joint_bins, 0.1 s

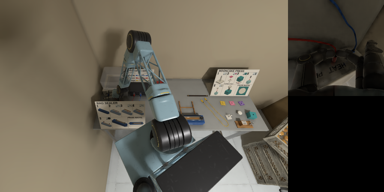R joints 16 72 20 107 -10 -21 -66, 733 88 38, 43 28 -86, 36 82 45, 0, tips 0 -14 157, 30 102 174, 0 9 159, -30 95 176. Torso joints 809. Base. Head -32 57. Camera -1 167 1096, 46 -28 -84, -52 -85 0

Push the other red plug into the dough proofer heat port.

127 128 128 129 128 127 128 0 128 128 128 128 128 128 128 128 128 128 128 128 128 128 128 128 128 128
